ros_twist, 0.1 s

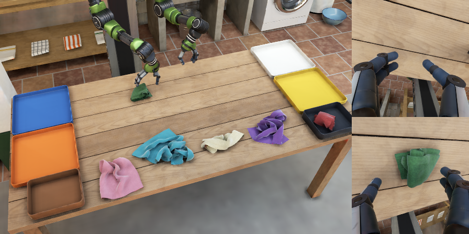R 538 34 82, 3 -32 -95, 10 -94 32, 117, tips 0 -68 146, 12 66 147, -12 67 147. L 503 302 152, 1 0 -100, 12 -99 0, 47, tips 0 33 146, 12 -32 147, -12 -31 147. Base. Camera 1978 -249 1393, -64 20 -74, 31 95 0

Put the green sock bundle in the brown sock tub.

right_twist: {linear: {x: -0.002, y: -0.066, z: 0.018}, angular: {x: 0.59, y: 0.05, z: -0.16}}
right_gripper: {position: 0.126}
right_thumb: {thumb_x: 0.000, thumb_y: -0.017, thumb_z: -0.011}
right_index: {index_x: 0.000, index_y: 0.000, index_z: 0.000}
right_middle: {middle_x: 0.000, middle_y: 0.000, middle_z: 0.000}
left_twist: {linear: {x: 0.000, y: 0.000, z: 0.000}, angular: {x: 0.00, y: 0.00, z: 0.00}}
left_gripper: {position: 0.048}
left_thumb: {thumb_x: 0.000, thumb_y: 0.000, thumb_z: 0.000}
left_index: {index_x: 0.000, index_y: 0.000, index_z: 0.000}
left_middle: {middle_x: 0.000, middle_y: 0.000, middle_z: 0.000}
cmd_vel: {linear: {x: 0.000, y: 0.000}, angular: {z: 0.00}}
